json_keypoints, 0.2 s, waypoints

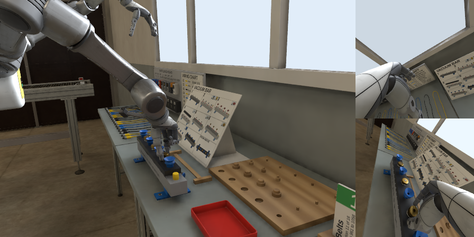R 475 -525 96, 1 0 -100, 78 62 1, 21, tips 14 25 134, 16 77 135, 7 47 80, -11 43 71. L 674 -30 505, 0 0 -100, -100 0 0, 104, tips 9 10 133, 25 -112 135, 6 -113 135, -11 -113 131. Camera 85 -1242 415, 51 82 -24, 84 -54 -5
{"right": {"points": [473.5, -525.1, 215.9, 459.3, -537.9, 95.7, 491.3, -512.5, 96.1], "thumb": [14.4, 24.8, 133.9], "index": [16.1, 76.9, 135.1], "middle": [6.7, 47.0, 79.7], "ring": [-10.6, 43.5, 70.8]}, "left": {"points": [674.3, -30.2, 625.5, 612.2, -29.9, 505.6, 735.9, -29.9, 505.3], "thumb": [8.8, 9.9, 133.1], "index": [24.9, -112.5, 134.8], "middle": [6.5, -112.6, 135.3], "ring": [-11.4, -113.2, 131.3]}}

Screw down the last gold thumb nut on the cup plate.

{"right": {"points": [474.1, -525.4, 215.8, 460.4, -537.3, 95.7, 490.0, -513.9, 95.9], "thumb": [14.9, 27.8, 133.9], "index": [16.1, 73.9, 135.1], "middle": [6.6, 47.3, 79.4], "ring": [-10.6, 44.0, 70.4]}, "left": {"points": [674.3, -29.8, 625.6, 612.2, -29.5, 505.8, 735.9, -29.5, 505.5]}}
